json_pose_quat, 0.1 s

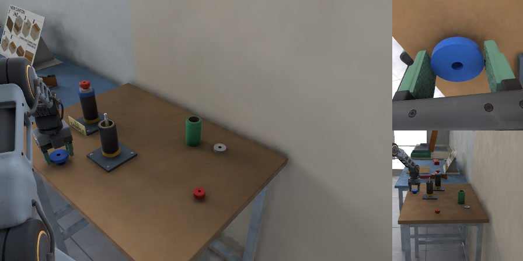R 439 419 32, 0 0 -100, 94 -34 0, 60. Base. Camera -12 -326 662, 72 39 -57, 49 -87 3
{"arm": {"position": [0.439, 0.419, 0.032], "rotation": [0.001, 0.819, 0.573, -0.002], "gripper": 0.060}, "base": [0.000, 0.000, 0.000]}

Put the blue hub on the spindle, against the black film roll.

{"arm": {"rotation": [-0.003, 0.819, 0.573, 0.001], "gripper": 0.020}}
